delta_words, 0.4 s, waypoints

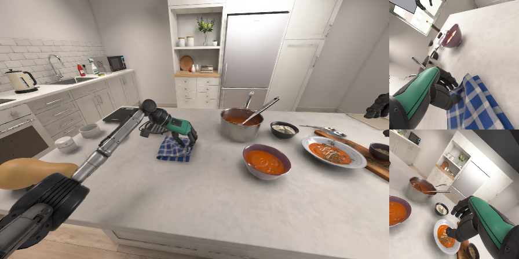R 439 155 266, -3 91 42, -4 -42 91, 35, tips 15 22 125, 21 72 126, 4 73 125, -12 73 122, -28 74 109. L -41 359 450, 17 96 21, -98 14 14, 19, tips 15 -31 124, 21 -66 126, 4 -65 125, -13 -65 122, -28 -66 110. Camera 405, -1 53 85, 100 2 0

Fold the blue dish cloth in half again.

R right 0 close 1t500500500i500500500m500500500r500500500l500500500 L right 28 up 11 near 4 tipnear 1 cw 1 tipright 5 open 11t500507500i500496500m500496500r500495500l501495499
